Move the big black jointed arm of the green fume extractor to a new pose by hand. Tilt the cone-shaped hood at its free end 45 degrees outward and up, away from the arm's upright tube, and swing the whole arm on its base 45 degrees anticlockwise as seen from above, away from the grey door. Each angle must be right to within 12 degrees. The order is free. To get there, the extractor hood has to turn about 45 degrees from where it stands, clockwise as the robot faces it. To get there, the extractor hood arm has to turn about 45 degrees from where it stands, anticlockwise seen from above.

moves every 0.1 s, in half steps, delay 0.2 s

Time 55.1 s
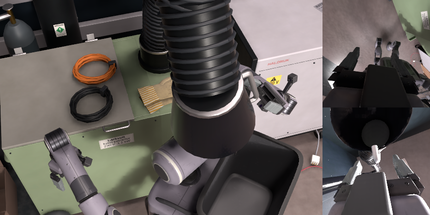C552 R570737453439429464546505411094e560792527 L419811424500600500551500586094e456791373

R533530582
R526520587
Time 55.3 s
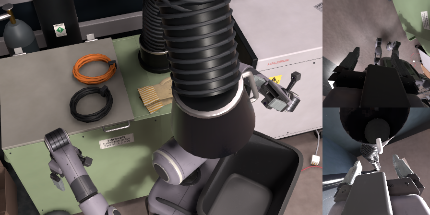C552 R575743461439429465546505411094e563795532 L419811424500600500551500586094e456791372

R517510579
R511504559
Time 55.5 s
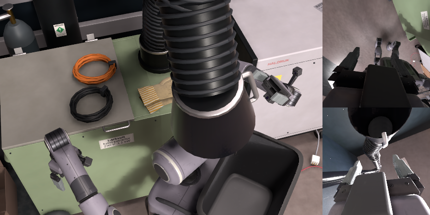C552 R578746470439429464546505411094e564800538 L419811424500600500551500586094e456791372

R504502531e502522521
R502500510e505512510
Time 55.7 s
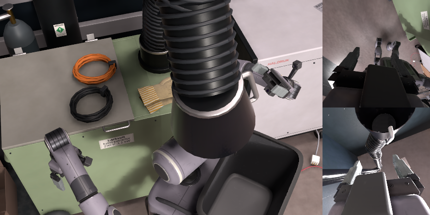C552 R580747478439429464546505411094e563804544 L419811425500600500551500586094e456791372

hold
hold
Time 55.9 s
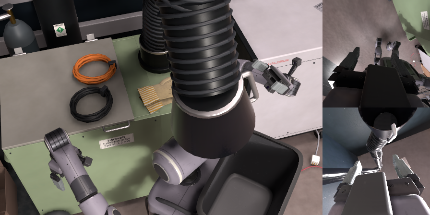C552 R580747480439429464546505411094e563807546 L419811424500600500551500586094e456791372

hold
hold
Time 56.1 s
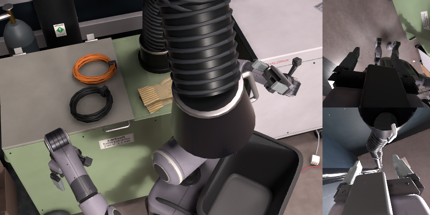C552 R580747480439429464546505411094e564807546 L419811424500600500551500586094e456791373

hold
hold
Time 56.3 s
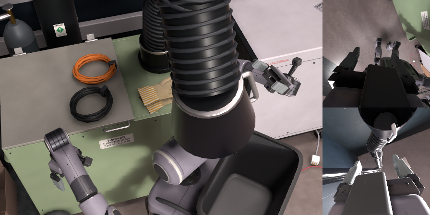C552 R580747480439429464546505411094e564807546 L419811424500600500551500586094e456791373

hold
hold
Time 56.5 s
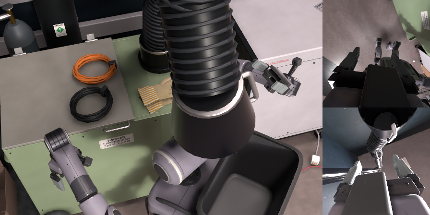C552 R580747480439429464546505411094e564807546 L419811424500600500551500586094e456791373

hold
hold
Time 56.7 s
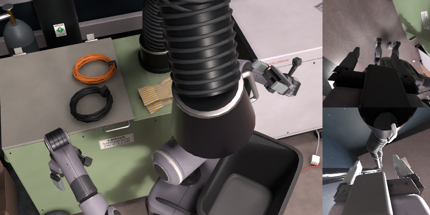C552 R580747480439429464546505411094e564807546 L419811424500600500551500586094e456791373

hold
hold
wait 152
done
